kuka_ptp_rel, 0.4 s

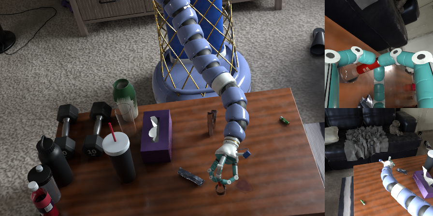R joints -61 16 19 7 -53 -17 150, 987 11 96, 88 -41 -24, -26 -84 48, 8, tips 0 -14 131, 7 4 131, -12 7 131. Torso joints 185. Camera 1875 -19 1404, -70 -9 -71, 2 99 -15

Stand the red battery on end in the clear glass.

PTP_REL {A1 0.84, A2 0.22, A3 -0.59, A4 -0.26, A5 -1.64, A6 0.15, A7 0.99}
GRIP(0.0)
